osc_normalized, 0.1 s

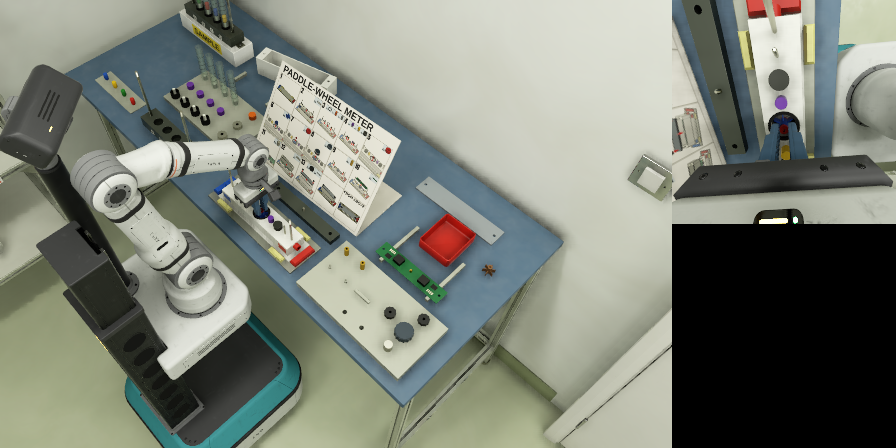R 303 -5 46, 1 -1 -100, -100 0 -1, 12. Base. Camera -207 -819 1356, 39 40 -83, 72 -69 0

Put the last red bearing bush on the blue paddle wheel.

[0.000, 0.000, 0.000, 0.000, 0.000, 0.000, 0.51, 0.000, 0.000, 0.000]
